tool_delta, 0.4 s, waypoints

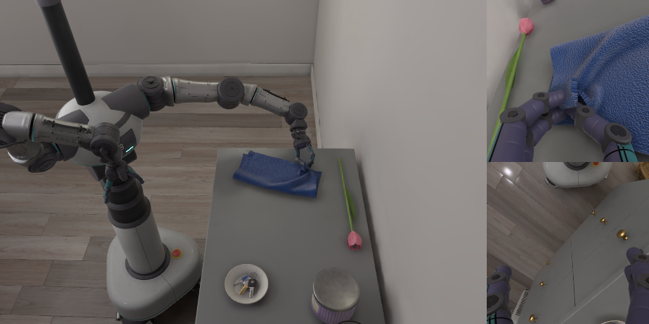R -338 829 716, 0 100 0, 74 0 67, 83, tips 0 -50 96, 8 49 97, -8 49 97. L 156 978 927, 13 43 -89, -85 52 12, 0, tips 0 4 96, 8 -7 95, -8 -5 97. Camera 1009, -3 72 69, 100 4 0

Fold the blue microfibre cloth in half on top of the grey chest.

R500500500 L497502501501501500500t500498495i500500498m500501496
